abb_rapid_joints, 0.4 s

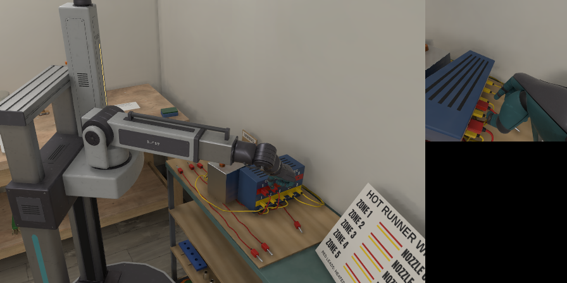R joints 11 88 92 37 -71 -43, 671 12 997, -14 24 -96, 86 51 0, 12, tips 15 27 122, 15 73 123, 6 35 83, -8 30 73, -18 31 66. Torso joints 704. Base. Camera 555 -1292 1884, -8 87 -48, 99 10 1
MoveAbsJ [10.6,88.1,92.5,36.6,-70.7,-42.5], vmax, fine, tool0;
g_MoveTo 11.8;
Set_thumb [14.8,27.1,121.6];
Set_index [15.1,73.1,123.0];
Set_middle [6.3,34.7,83.0];
Set_ring [-8.4,30.1,73.1];
Set_little [-18.2,31.0,66.3];
Set_torso [703.6];
Set_base [0.0,0.0,0.0];

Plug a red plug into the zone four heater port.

MoveAbsJ [9.9,88.4,76.8,31.2,-61.3,-27.0], vmax, fine, tool0;
g_MoveTo 11.1;
Set_thumb [14.8,26.4,121.6];
Set_index [15.3,68.3,123.0];
Set_middle [6.3,35.7,86.0];
Set_ring [-8.6,31.4,77.2];
Set_little [-18.3,32.0,70.2];
Set_base [0.0,0.1,0.0];
